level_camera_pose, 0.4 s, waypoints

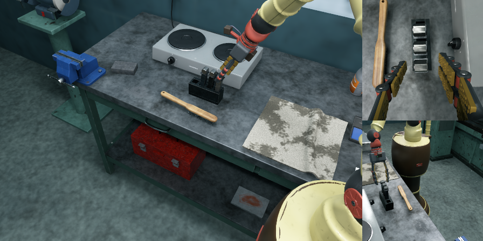R 158 706 922, -37 91 21, 51 0 86, 60. Camera 850, 0 72 69, 100 0 0
R540676480463591521551500586060

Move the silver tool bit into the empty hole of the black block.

R539679481463590522551500586048
